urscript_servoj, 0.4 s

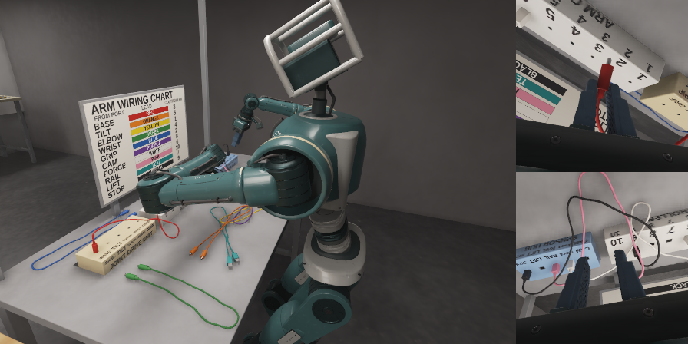R joints 68 83 -57 112 82 -84 28, 445 -410 213, 34 0 -94, 0 100 0, 30. L joints 77 10 -90 103 32 -87 112, 503 -51 135, 70 -7 -71, -20 93 -30, 12. Torso joints 402. Base. Camera -63 753 598, 30 -87 -39, -94 -33 3
servoj([1.1901, 1.4429, -0.9905, 1.9569, 1.4360, -1.4657, 0.4965]) # right
rq_move(186) # right
servoj([1.3395, 0.1812, -1.5789, 1.7920, 0.5559, -1.5267, 1.9624]) # left
rq_move(226) # left
set_torso([0.402])
set_base([0.000, 0.000, 0.0000])

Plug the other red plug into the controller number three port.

servoj([1.1893, 1.4433, -0.9910, 1.9571, 1.4363, -1.4641, 0.4963]) # right
servoj([1.3978, 0.0228, -1.7353, 1.5149, 0.4990, -1.4205, 1.7271]) # left
rq_move(254) # left
set_base([0.000, 0.000, -0.0001])
